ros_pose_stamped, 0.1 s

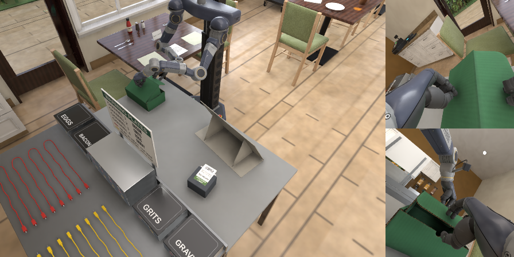R 474 -15 900, 85 -1 -53, 53 0 85, 39, tips 15 21 124, 24 75 125, 7 74 125, -10 41 61, -22 40 55. L 614 -13 918, 3 -6 -100, -49 87 -7, 0, tips 16 -50 121, 25 -47 124, 6 -46 123, -10 -43 56, -22 -42 51. Base. Camera 1352 1228 2035, -47 -47 -75, -71 71 0
right_pose: {position: {x: 0.4745, y: -0.0148, z: 0.8998}, orientation: {x: 0.621, y: 0.618, z: 0.340, w: 0.343}}
right_gripper: {position: 0.0393}
right_thumb: {thumb_x: 0.0154, thumb_y: 0.0206, thumb_z: 0.1235}
right_index: {index_x: 0.0242, index_y: 0.0754, index_z: 0.1246}
right_middle: {middle_x: 0.0066, middle_y: 0.0743, middle_z: 0.1245}
right_ring: {ring_x: -0.0096, ring_y: 0.0406, ring_z: 0.0611}
right_little: {little_x: -0.0215, little_y: 0.0401, little_z: 0.0547}
left_pose: {position: {x: 0.6139, y: -0.0132, z: 0.9180}, orientation: {x: -0.255, y: 0.966, z: -0.034, w: 0.009}}
left_gripper: {position: 0.0000}
left_thumb: {thumb_x: 0.0164, thumb_y: -0.0502, thumb_z: 0.1211}
left_index: {index_x: 0.0254, index_y: -0.0473, index_z: 0.1243}
left_middle: {middle_x: 0.0058, middle_y: -0.0462, middle_z: 0.1230}
left_ring: {ring_x: -0.0100, ring_y: -0.0432, ring_z: 0.0557}
left_little: {little_x: -0.0220, little_y: -0.0420, little_z: 0.0507}
base: {forward: 0.0000, left: 0.0000, turn_left: 0.000}

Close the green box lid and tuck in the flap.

right_pose: {position: {x: 0.4819, y: -0.0146, z: 0.8864}, orientation: {x: 0.631, y: 0.628, z: 0.320, w: 0.324}}
right_gripper: {position: 0.0529}
right_thumb: {thumb_x: 0.0154, thumb_y: 0.0156, thumb_z: 0.1245}
right_index: {index_x: 0.0232, index_y: 0.0784, index_z: 0.1256}
right_middle: {middle_x: 0.0056, middle_y: 0.0873, middle_z: 0.1235}
right_ring: {ring_x: -0.0096, ring_y: 0.0406, ring_z: 0.0631}
right_little: {little_x: -0.0205, little_y: 0.0381, little_z: 0.0577}
left_pose: {position: {x: 0.6128, y: -0.0131, z: 0.9153}, orientation: {x: -0.255, y: 0.966, z: -0.033, w: 0.009}}
left_gripper: {position: 0.0005}
left_thumb: {thumb_x: 0.0199, thumb_y: -0.0756, thumb_z: 0.1058}
left_index: {index_x: 0.0186, index_y: -0.0340, index_z: 0.1171}
left_middle: {middle_x: 0.0048, middle_y: -0.0340, middle_z: 0.1153}
left_ring: {ring_x: -0.0101, ring_y: -0.0434, ring_z: 0.0555}
left_little: {little_x: -0.0215, little_y: -0.0418, little_z: 0.0511}
